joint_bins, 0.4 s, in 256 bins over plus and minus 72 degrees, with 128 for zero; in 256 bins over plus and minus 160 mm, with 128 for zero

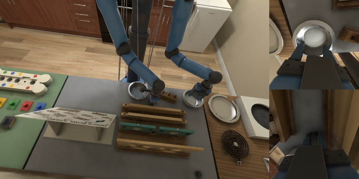R joints -48 24 64 0 -87 -43, 409 156 19, 1 0 -100, 100 3 1, 26. L joints 44 2 105 0 -106 -58, 341 465 78, 0 0 -100, -24 -97 0, 64. Torso joints 796. Base. Camera 811 9 833, -52 1 -86, -10 99 8

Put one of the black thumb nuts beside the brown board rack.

128 128 129 128 128 128 120 128 128 128 128 128 128 175 128 128 128 128
